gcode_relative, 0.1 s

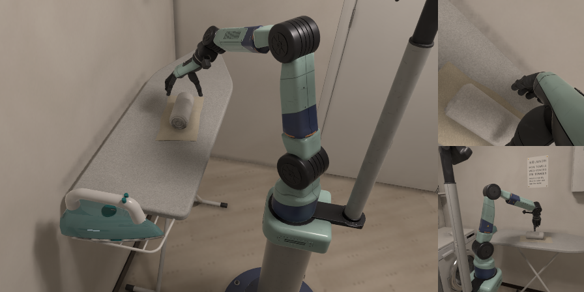R 470 -270 994, 0 0 -100, 99 17 0, 96, tips 15 -12 123, 21 106 124, 4 106 125, -13 107 122, -27 101 104. Camera 115 879 1762, 14 -75 -65, -98 -21 3

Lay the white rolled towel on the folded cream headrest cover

G91 G1 X-19.0 Y0.0 Z9.7
